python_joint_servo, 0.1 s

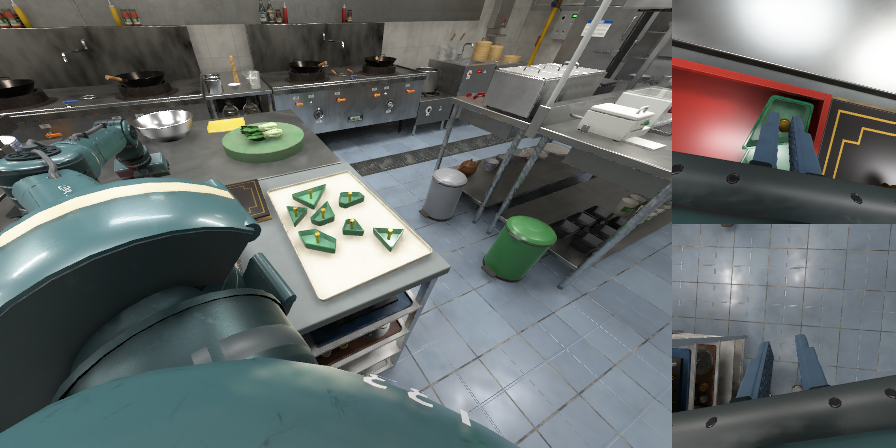R joints 109 55 -100 119 -100 79 -115, 477 -212 1018, 42 0 -91, 0 -100 0, 25. L joints 98 110 -105 39 93 -63 3, 62 884 897, 9 33 -94, 96 -28 0, 12. Torso joints 370. Base. Head 50 42. Camera 83 64 1305, 48 57 -67, 77 -64 0
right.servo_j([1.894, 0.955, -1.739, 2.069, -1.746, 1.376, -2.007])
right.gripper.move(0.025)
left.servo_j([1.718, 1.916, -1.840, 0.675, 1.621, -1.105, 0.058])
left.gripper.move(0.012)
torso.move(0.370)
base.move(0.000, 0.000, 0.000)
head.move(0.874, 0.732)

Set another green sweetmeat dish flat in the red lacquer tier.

left.servo_j([1.774, 1.897, -1.938, 0.655, 1.649, -1.068, 0.060])
left.gripper.move(0.000)
